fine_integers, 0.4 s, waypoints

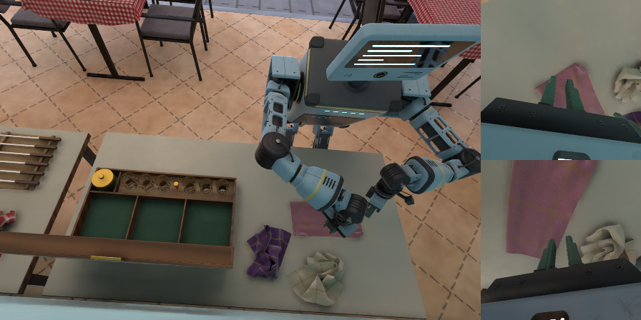R 568 -31 85, 1 1 -100, 80 60 1, 21. L 493 144 77, 30 1 -95, 73 -65 22, 19. Base. Camera 847 -414 1022, -50 3 -86, -5 100 6
56805,-3138,8539,14084,28004,184,2055,49286,14391,7665,27153,12519,4204,1936,0,0,0

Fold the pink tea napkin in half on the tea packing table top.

56009,3280,7591,8432,29979,-277,2501,47519,14038,6449,28955,7741,5388,2436,-7,-6,0
